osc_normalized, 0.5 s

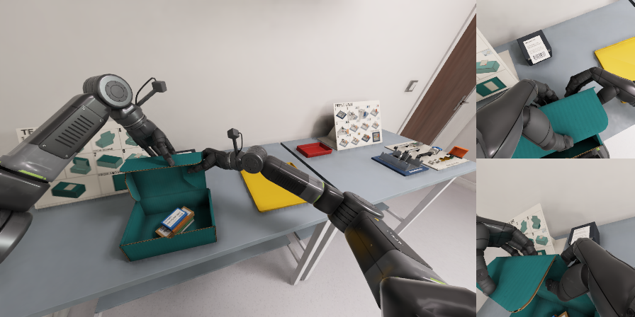R 582 -37 182, 0 93 -38, 100 0 0, 8, tips 15 29 124, 17 52 124, 5 52 123, -12 52 121, -28 52 110. L 562 10 230, -49 -38 -79, -86 8 50, 68, tips 17 -1 124, 21 -82 125, 5 -85 125, -12 -88 121, -27 -85 109. Base. Head -20 29. Camera 118 -34 504, 79 -30 -54, -34 -94 2

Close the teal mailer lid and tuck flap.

[-0.073, -0.327, 0.001, 0.000, 0.000, 0.000, -0.04, 0.001, -0.141, 0.004, 0.006, 0.143, 0.011, -0.003, 0.167, 0.018, 0.000, 0.143, -0.001, 0.000, 0.180, 0.000, -0.002, 0.040, -0.062, 0.001, -0.004, -0.003, 0.18, 0.014, -0.039, -0.007, 0.005, 0.025, -0.004, 0.004, 0.010, 0.001, 0.001, 0.014, -0.001, 0.000, 0.015, 0.004, 0.000, 0.000, 0.000, 0.000, 0.000]
